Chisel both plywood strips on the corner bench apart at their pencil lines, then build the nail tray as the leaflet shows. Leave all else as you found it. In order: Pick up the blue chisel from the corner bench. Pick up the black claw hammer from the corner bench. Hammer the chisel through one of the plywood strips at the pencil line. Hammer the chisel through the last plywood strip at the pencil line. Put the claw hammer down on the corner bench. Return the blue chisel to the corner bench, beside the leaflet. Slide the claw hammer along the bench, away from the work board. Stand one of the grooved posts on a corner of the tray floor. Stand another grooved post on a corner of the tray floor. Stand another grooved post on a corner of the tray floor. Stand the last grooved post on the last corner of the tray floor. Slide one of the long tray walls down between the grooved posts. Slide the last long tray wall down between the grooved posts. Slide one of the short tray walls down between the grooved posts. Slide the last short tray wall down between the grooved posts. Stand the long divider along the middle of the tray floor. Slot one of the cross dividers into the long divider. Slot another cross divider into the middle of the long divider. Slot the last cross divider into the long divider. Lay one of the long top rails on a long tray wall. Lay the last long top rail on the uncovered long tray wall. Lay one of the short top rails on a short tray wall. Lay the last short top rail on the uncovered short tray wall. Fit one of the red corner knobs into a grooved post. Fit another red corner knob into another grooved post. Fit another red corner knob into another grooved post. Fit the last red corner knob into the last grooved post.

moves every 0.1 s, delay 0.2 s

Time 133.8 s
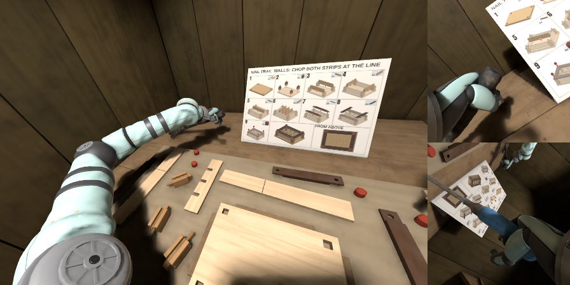C536 R603539291570519568433485573000t508522601i516529563m505529558e618543178 L496580390536591518467531411000t516449588i517469561m505471563e410554319 E537525

L504464481505509510500
L510471483506512512500
L513475484506514513500
L514477484507515514500
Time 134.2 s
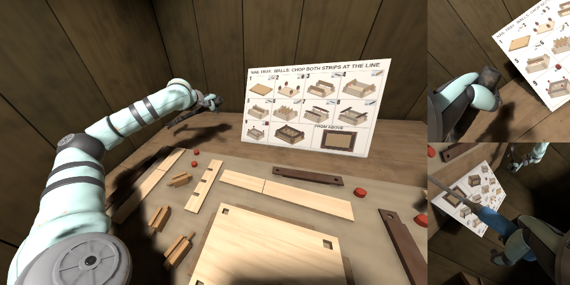C536 R603539291570519568433485573000t508522601i516529563m505529558e619543178 L497564382533593518457532416000t514449588i517469562m505471563e410548318 E537525

L515477483507516514500
L514476482508515514500
L514476482508515513500
L514477483508515513500
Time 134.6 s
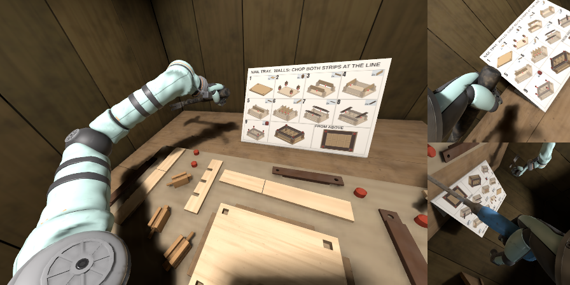C536 R603539291570519568433485573000t508522601i516529563m505529558e618543178 L503556376522596519434529430000t514449588i517469562m505471564e416546321 E537525

L513478484509515512500
L512480484510515511500
L512482484511516511500
L512482485511516510500
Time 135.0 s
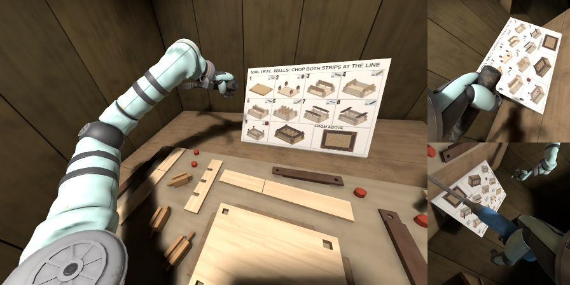C536 R603539291570519568433485573000t508522601i516529563m505529558e618543178 L509548370513596524417523450000t514449588i517469562m505471564e423545324 E537525

L512482485511515509500
L511482485511515509500
L511482485511515509500
L511481484511516509500
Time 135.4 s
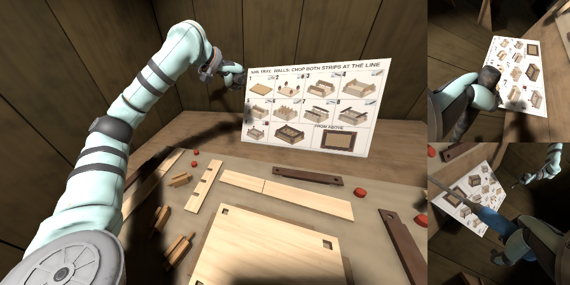C536 R603539291570519568433485573000t508522601i516529563m505529558e618543178 L514541364508594532405517474000t514449588i517469562m505471564e430542326 E537525

L511481484511516509500
L511483485512515508500
L511484485512515507500
L510484485513515506500
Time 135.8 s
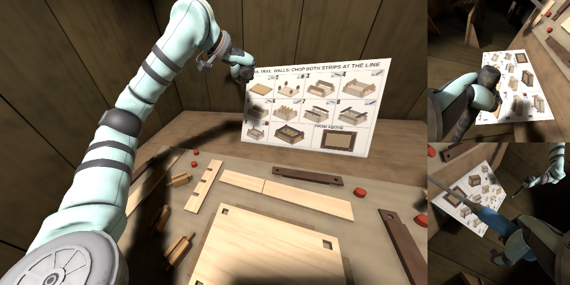C536 R603539291570519568433485573000t508522601i516529563m505529558e618543178 L519534358506590542400505502000t514449588i517469562m505471564e438539327 E537525

L509485486513515506500
L509485486513515505500
L509485486513515504500
L509485486513515504500
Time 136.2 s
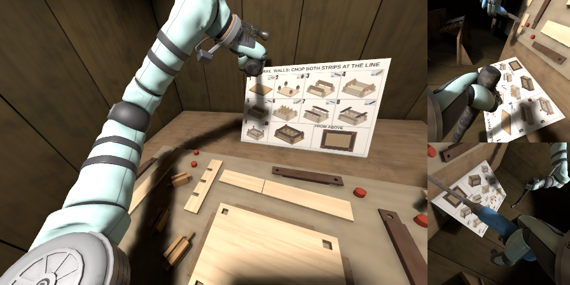C536 R603539291570519568433485573000t508522601i516529563m505529558e618543178 L523530353508585551403495523000t514449588i517469562m505471564e444536327 E537525

L509486486512516505500
L509486486512516504500
L509486486512515503500
L509486486512515503500
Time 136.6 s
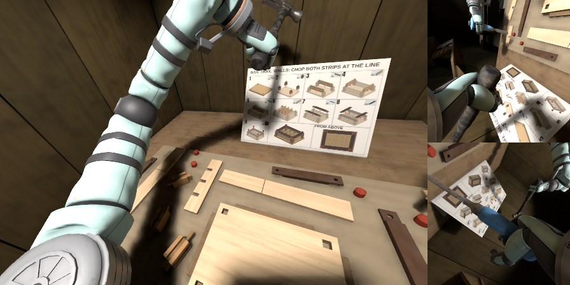C536 R603539291570519568433485573000t508522601i516529563m505529558e618543178 L529524348516577561414481546000t514449588i517469562m505470564e450533327 E537525

L509486486512515503500
L508487486512515503500
L508487487512515502500
L508488487512515502500
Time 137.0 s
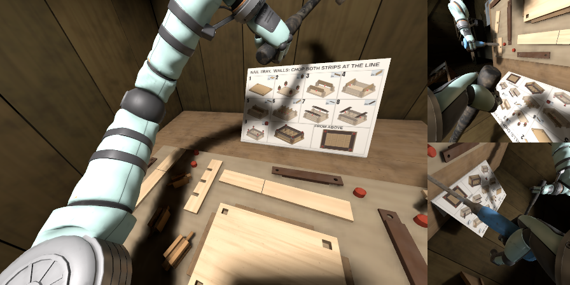C536 R603539291570519568433485573000t508522601i516529563m505529558e618543178 L533520344523571567426468560000t514449588i517469562m505470564e456529326 E537525

L507488487512515501500
L507488487511515501500
L507489488511515501500
L507489487511516501500
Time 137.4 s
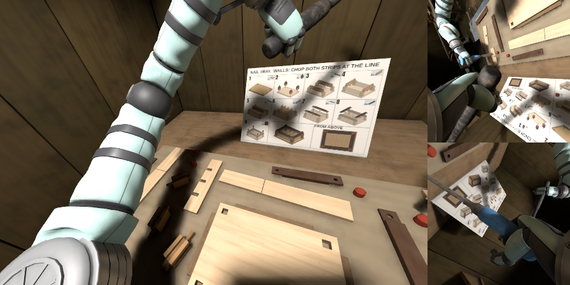C536 R603539291570519568433485573000t508522601i516529563m505529558e618543178 L537516339535562570445453569000t514449588i517469562m504470564e461526324 E537525

L507488487510515501500
L507488488510515500500
L507489488510515500500
L507490489509514501500t504485488
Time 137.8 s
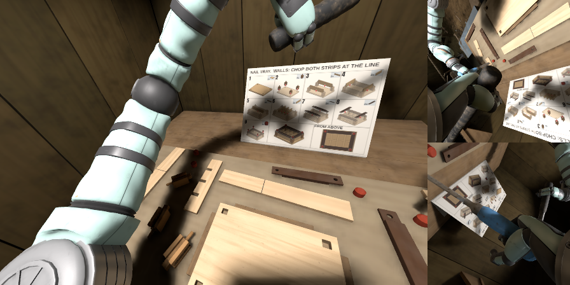C536 R603539291570519568433485573000t508522601i516529563m505529558e618543178 L542511334549553569468437571000t514449588i517469562m504469563e466524322 E537525

L506489490508513500500t505485488
L504491491505510499500
L501493494503506498500t505486488
hold
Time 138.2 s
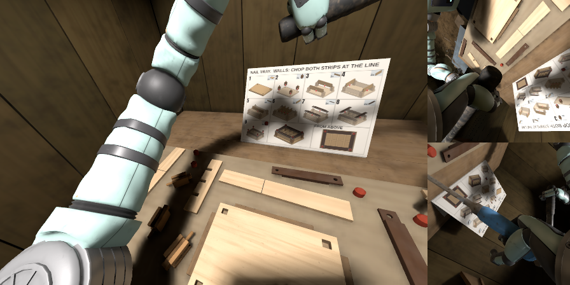C536 R603539291570519568433485573000t508522601i516529563m505529558e618543178 L546509330559547566485427566000t515449588i517469562m504469563e471522320 E537525

hold
hold
R498494498 L497493498498500496500
R497485497e499499502 L496485496e492488498
